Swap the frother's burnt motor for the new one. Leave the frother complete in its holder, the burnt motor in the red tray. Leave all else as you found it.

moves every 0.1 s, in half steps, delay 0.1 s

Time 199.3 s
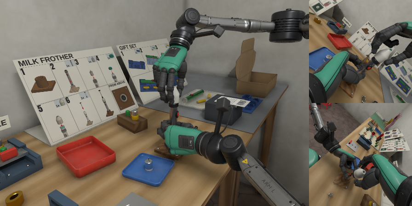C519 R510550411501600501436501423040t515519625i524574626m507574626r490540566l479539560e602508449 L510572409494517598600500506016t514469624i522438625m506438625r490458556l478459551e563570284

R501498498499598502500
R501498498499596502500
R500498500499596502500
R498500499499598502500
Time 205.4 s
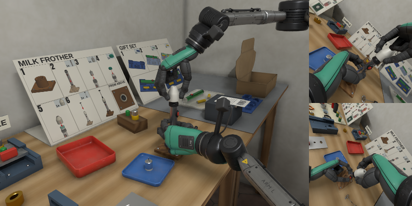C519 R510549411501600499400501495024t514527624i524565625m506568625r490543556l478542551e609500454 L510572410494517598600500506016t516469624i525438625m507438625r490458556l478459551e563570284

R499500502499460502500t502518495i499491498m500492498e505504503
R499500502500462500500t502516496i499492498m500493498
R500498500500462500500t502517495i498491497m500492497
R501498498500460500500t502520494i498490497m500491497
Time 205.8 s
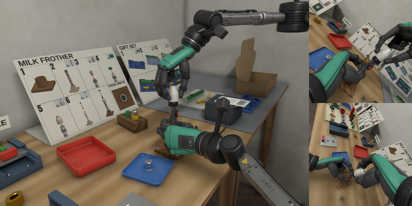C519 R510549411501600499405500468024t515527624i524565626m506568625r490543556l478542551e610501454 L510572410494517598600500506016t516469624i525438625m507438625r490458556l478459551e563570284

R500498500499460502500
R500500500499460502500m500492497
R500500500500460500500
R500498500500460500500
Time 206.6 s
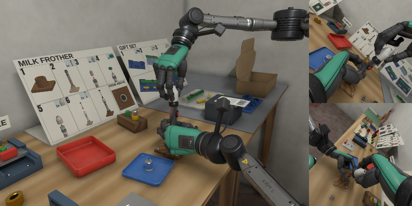C519 R510549411501600498437499423023t515527624i524565625m506567625r490543556l478542551e605507451 L510572409494517598600500506016t516469624i525438625m507438625r490458556l478459551e563570284

R500498500500462500500
R500500500500460500500
R500500500500460500500
R500500500500460500500
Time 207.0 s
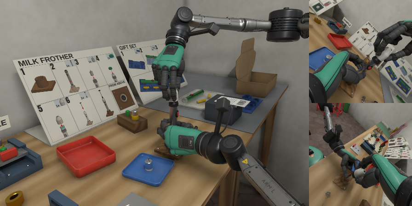C519 R510549411501600499460499408023t515527624i524565625m506567625r490543556l478542551e599507447 L510572409494517598600500506016t516469624i525438625m507438625r490458556l478459551e563570284

R500498500500462500500
R501498498500462500500
R503498499500460500500
R502498501500460500500
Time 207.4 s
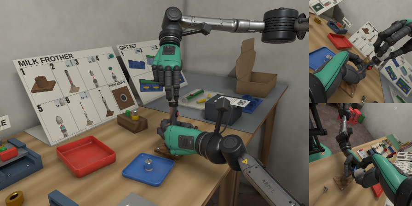C519 R510549411501600499486499401023t515527624i524565625m506567625r490543556l478542551e592508441 L510572409494517598600500506016t516469624i525438625m507438625r490458556l478459551e563570284

R500498500500460500500
R500498500502464501500
R501498498502476501500
hold
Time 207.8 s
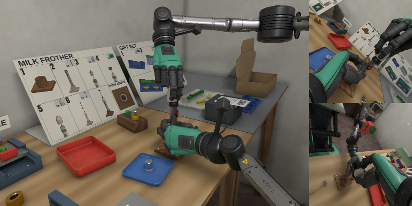C519 R510549412501600499513499401023t515527624i524565625m506568625r490543556l478542551e585506433 L510572409494517598600500506016t516469624i525438625m507438625r490458556l478459551e563570284

hold
hold
R500500500
hold
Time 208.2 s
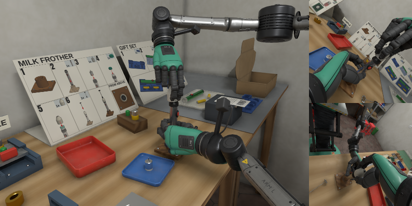C519 R510549412501600499515499401023t515527624i524565625m506567625r490543556l478542551e584506431 L510572409494517598600500506016t516469624i525438625m507438625r490458556l478459551e563570284

hold
R500496500
R500490500
R500488500
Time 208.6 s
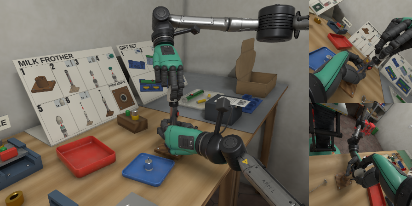C519 R510549412501600499515499401023t515527624i524565625m506567625r490543556l478542551e584505431 L510572409494517598600500506016t516469624i525438625m507438625r490458556l478459551e563570284

R500486500
R502486501
R502484501t501513497i498493498m500494498
R502484501
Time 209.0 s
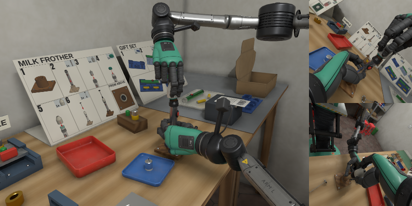C519 R510546412501600499515499401024t515527624i524565625m506568625r490543556l478542551e584504431 L510572409494517598600500506016t516469624i525438625m507438625r490458556l478459551e563570284

R500484500500502500500
R501484498501508498500i499493498e507488508
R501484498500516500500
R502484501500524500500
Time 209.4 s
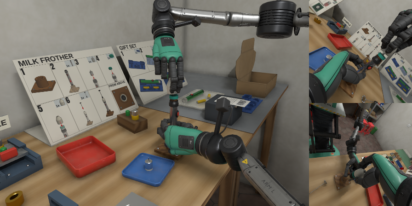C519 R510543412502600500511500401024t514527624i523565625m506567625r490543556l478542551e584503432 L510572409494517598600500506016t516469624i525438625m507438625r490458556l478459551e563570284

R502484501500528500500
R500484500500530500500
R500484500499530502500
R500486500501528503500 Lt504464483
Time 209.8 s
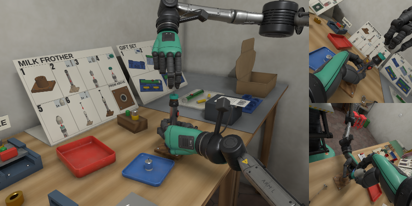C519 R510540412501600500492500400024t514527624i524565625m506567625r490543556l478542551e589502438 L510572409494517598600500506016t516469624i525438625m507438625r490458556l478459551e563570284

R502486501502524501500
R501488498500522500500
R501488498500520500500
R500494500500512500500
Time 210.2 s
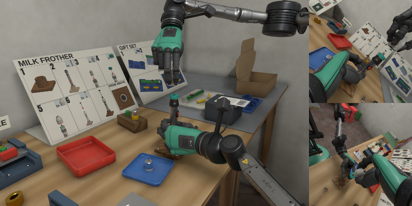C519 R510537411501600500475500403024t514527624i524565625m506567625r490543556l478542551e593502442 L510572409494517598600500506016t515469624i525438625m507438625r490458556l478459551e563570284

hold
hold
hold
R503500515500508500500e510492510
R503500531500514500500
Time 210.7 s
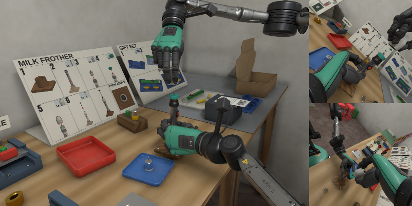C519 R510537412501600500471500404024t514527624i524565625m506567625r490543556l478542551e595502444 L510572409494517598600500506016t515469624i525438625m507438625r490458556l478459551e563570284

R506500542500520500500
R508502543500522500500
R507504545500524500500
R505504544500524500500
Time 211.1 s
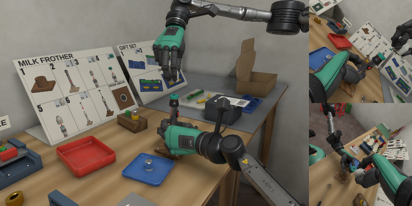C519 R511537420501600500458501409024t514527624i524565625m506567625r490543556l478542551e599502447 L510572409494517598600500506016t515469624i525438625m507438625r490458556l478459551e563570284

R504508546500526500500
R504510546502528501500
R503512543502530501500
R503514539500530500500
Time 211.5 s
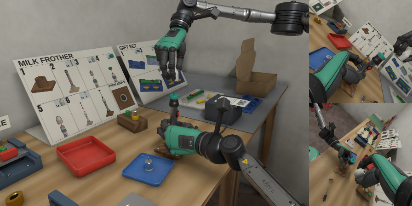C519 R512539429501600500442501419024t514527624i524565625m506567625r490543556l478542551e604503451 L510572409494517598600500506016t515469624i525438625m507438625r490458556l478459551e563570284

R504524537500528500500
R502532538500528500500
R500542537500528500500e525508512
R501548535500528500500
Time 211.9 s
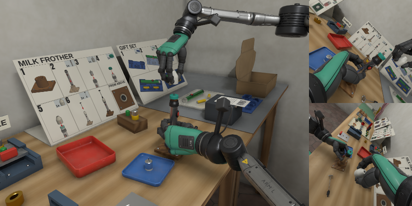C519 R512544437501600500426501432024t514527624i524565625m506567625r490543556l478542551e610505454 L510572409494517598600500506016t515469624i525438625m507438625r490458556l478459551e563570284

R502558533502528501500
R502564529502528501500
R501566523502528501500
R501562514499526502500
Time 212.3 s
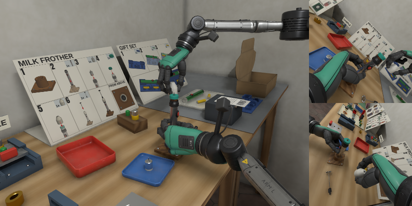C519 R513557443501600500414501448024t514527624i524565625m506567625r490543556l478542551e614508456 L510572409494517598600500506016t515469624i525438625m507438625r490458556l478459551e563570284

R500558509499520502500
R500554504500514500500e503514499
R496552503502510501500e497512496
R496552503502508501500
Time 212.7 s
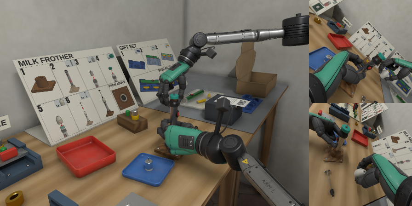C519 R512568445501600500408501460024t514527624i524565625m506567625r490543556l478542551e616512457 L510572409494517598600500506016t515469624i525438625m507438625r490458556l478459551e563570284

R499552502500506500500
R501550503500506500500
R502546501500508500500
R500542500502508501500
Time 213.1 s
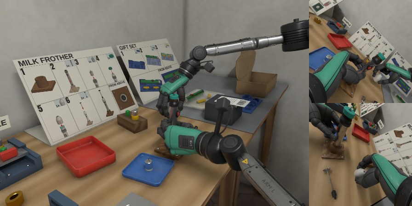C519 R512579445501600500407501464024t514527624i524565625m506567625r490543556l478542551e616516455 L510572409494517598600500506016t515469624i525438625m507438625r490458556l478459551e563570284

R500538500502506501500
R502532501500504500500
R503520499
hold
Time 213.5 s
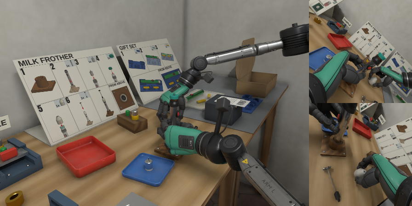C519 R512586446501600500405501468024t514527624i524565625m506567625r490543556l478542551e615519454 L510572409494517598600500506016t515469624i525438625m507438625r490458556l478459551e563570284

Lt505463482
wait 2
R500500500
R500502500
R500504500
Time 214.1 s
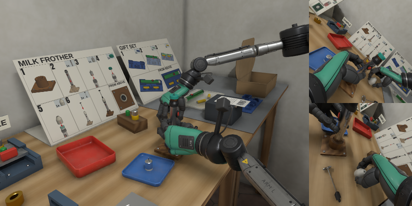C519 R512587445501600500405501468024t514527624i524565625m506567625r490543556l478542551e615520454 L510572409494517598600500506016t515469624i525438625m507438625r490458556l478459551e563570284

R501504498
R503504499
hold
R500502500
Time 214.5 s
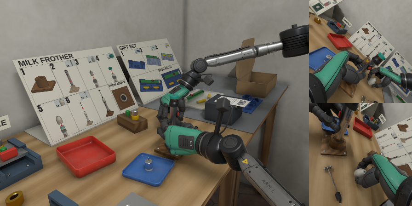C519 R512588445501600500405501468024t514527624i524565625m506567625r490543556l478542551e615520454 L510572409494517598600500506016t515469624i525438625m507438625r490458556l478459551e563570284

R499502497
R501504498
hold
R502502501
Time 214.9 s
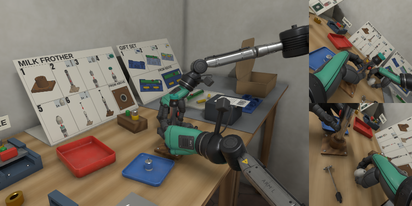C519 R512588445501600500405501468024t514527624i524565625m506567625r490543556l478542551e615520454 L510572409494517598600500506016t515469624i525438625m507438625r490458556l478459551e563570284

R500502500
R500504500
R500504500
hold
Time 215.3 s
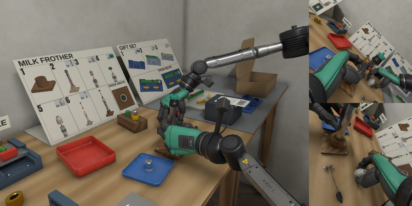C519 R512589445501600500405501468024t514527624i524565625m506567625r490543556l478542551e615521454 L510572409494517598600500506016t515469624i525438625m507438625r490458556l478459551e563570284

R500502500t500514496m501495499
R500504500
hold
R500500500t502516496i499492498m500494498
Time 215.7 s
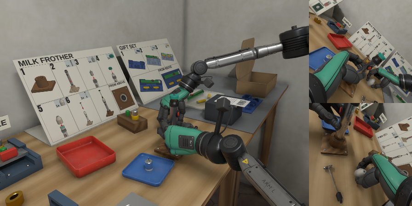C519 R512589445501600500405501468024t514527624i524565625m507568626r490543556l478542551e615521454 L510572409494517598600500506016t515469624i525438625m507438625r490458556l478459551e563570284

Rt502517495i499492497
hold
Rm500493498
hold
hold
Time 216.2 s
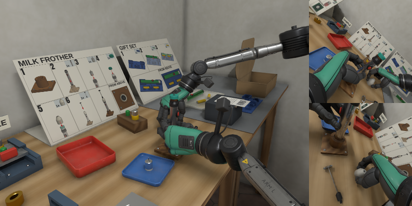C519 R512589445501600500405501468024t514527624i524565625m507568625r490543556l478542551e615521454 L510572409494517598600500506016t515469624i525438625m507438625r490458556l478459551e563570284

Rt502512497i499494498m500495498
Rt500503500i500498500m500498500
Rt500499500i500501500m500501500
Rt500499500i500501500m500501500
Rt500499500i500502500m500502500
Rt500498500i500503500m500503500
Rt500494500i500507500m500507500r500499502l500499501
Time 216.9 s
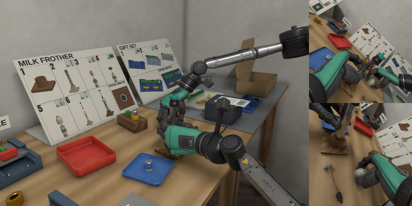C519 R512590445501600500405501468028t514525624i524567625m507570626r490543556l478542551e615521454 L510572409494517598600500506016t515469624i525438625m507438625r490458556l478459551e563570284

Rt501492500i499508500r500498504l500498504
Rt501494500i499507500r500499503l501498506
Rt501497500m499501500r500499506l501499503
Rr500499505l500500502
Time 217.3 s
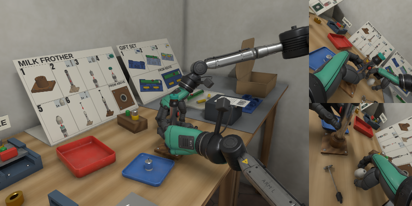C519 R512590445501600500405501468043t514518624i524575625m507576626r490541559l478540555e615521454 L510572409494517598600500506016t515469624i525438625m507438625r490458556l478459551e563570284

Rr500500504l500500502
Rr500500502
Rr500500502
Rl500500502
hold
Rr500500501
Rl501499501
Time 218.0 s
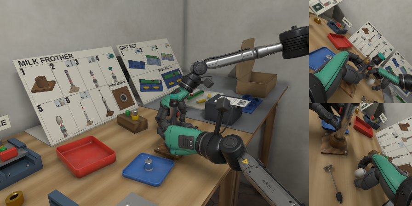C519 R512590445501600500405501468044t514517624i523576625m506576626r490540566l478540559e615521454 L510572409494517598600500506016t515469624i525438625m507438625r490458556l478459551e563570284

R500490500
R500478500
R499466502 Lt506463482
R500460500499502502500
R500456500
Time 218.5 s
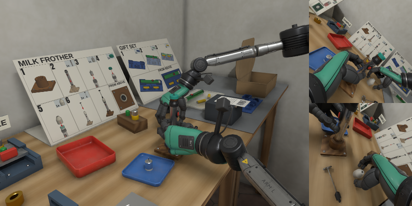C519 R512586445501600500405501468044t514517624i523576625m506576626r490540566l479539560e616520454 L510572409494517598600500506016t516469624i525438625m507438625r490458556l478459551e563570284

R502454501
R503454499
R501452498
R500446496
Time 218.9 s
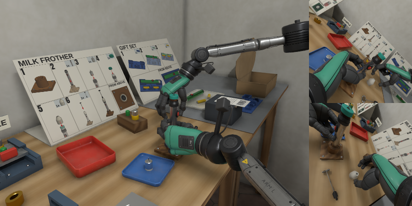C519 R512577445500600500405500469044t514517624i523576625m506576626r490540566l479539560e617516456 L510572409494517598600500506016t516469624i525438625m507438625r490458556l478459551e563570284

R500442491e505472507
R503442486e503470506
R501442482e502472505
R500440479e501474503
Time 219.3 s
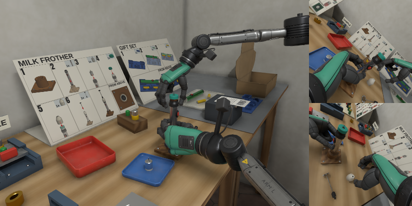C519 R512566444500600500405500469044t514517624i523576625m506576626r490540566l479539560e618511457 L510572409494517598600500506016t516469624i525438625m507438625r490458556l478459551e563570284

R499442477
R499444474
R498452471
R499458469
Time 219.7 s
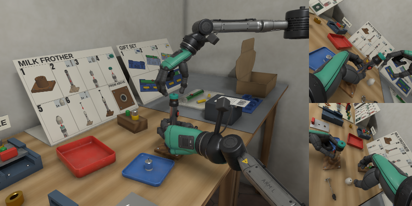C519 R512554439500600500405500469044t514517624i523576625m506576626r490540566l479539560e618506458 L510572409494517598600500506016t516469624i525438625m507438625r490458556l478459551e564570284

R498462467
R498466462
R497468457
R497472452
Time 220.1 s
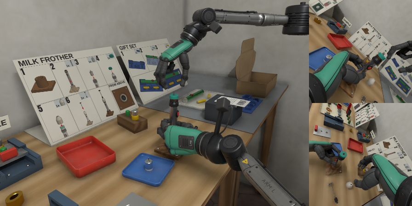C519 R512547433500600500405500469044t514517624i523576625m506576626r490540566l479539560e617503457 L510572409494517598600500506016t516469624i525438625m507438625r490458556l478459551e564570284

R498476446e487482495
R498478446e487482495
R498484451e485486494
R497492457
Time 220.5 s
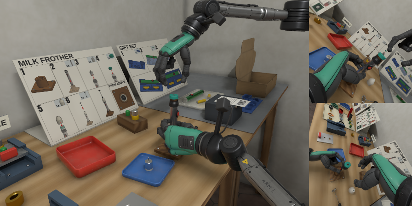C519 R511542422500600500405500469044t514517624i523576625m506576626r490540566l479539560e614500456 L510572409494517598600500506016t516469624i525438625m507438625r490458556l478459551e563570284

R497498461
R498506467
R497516469
R498516478
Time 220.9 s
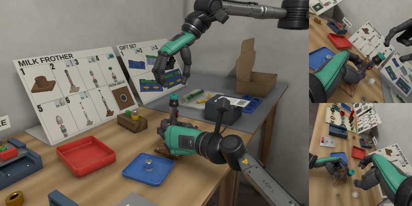C519 R511541414500600500405500469044t514517624i523576625m506576626r490540566l479539560e611499455 L510572409494517598600500506016t516469624i525438625m507438625r490458556l478459551e563570284

R499508490
hold
hold
Rm500499500
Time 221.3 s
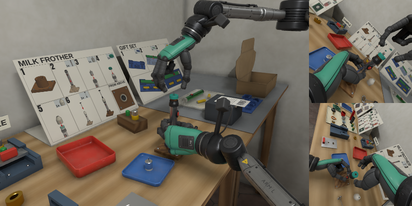C519 R510543412500600500405500469044t514517624i523576625m506576626r490540566l479539560e610500454 L510572409494517598600500506016t516469624i525438625m507438625r490458556l478459551e563570284

R503504499t501505500i500495500m500495500
R503508499m500495500
R500512500m500495500
R500514500t500503500i500499500m500498499
R500514500500498500500t500509498i500497499m500495498r500500498l500500498
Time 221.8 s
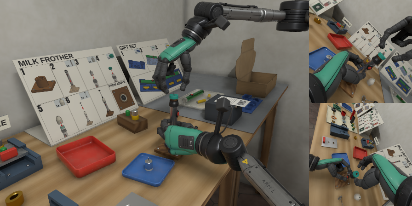C519 R510545412500600500405500469035t515522624i523572625m506571626r490540566l479539560e610501454 L510572409494517598600500506016t516469624i525438625m507438625r490458556l478459551e563570284

R500514500t500501500i500499500m500499500r499500500l500500499
R498514499t500506499i500496500m500496500r500500499
R501514498t500496501i500501501m500502501r500500501l500500501
R500512500
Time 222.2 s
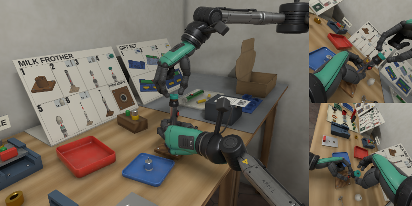C519 R510548411500600500405500468028t515526624i523570625m506568625r490540565l479539559e610502454 L510572409494517598600500506016t516469624i525438625m507438625r490458556l478459551e563570284

R502510501
hold
hold
R500498500
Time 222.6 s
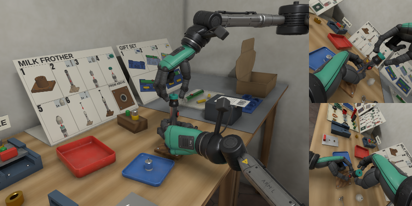C519 R510550411500600500405500468032t515523624i523570626m506570625r490540566l479539559e610503454 L510572409494517598600500506016t516469624i525438625m507438625r490458556l478459551e563570284

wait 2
R498496499t500505500i500494500m500495500
hold
R499496497t500505500i500494500m500495500
R501498498t500504500i500494500m500495500
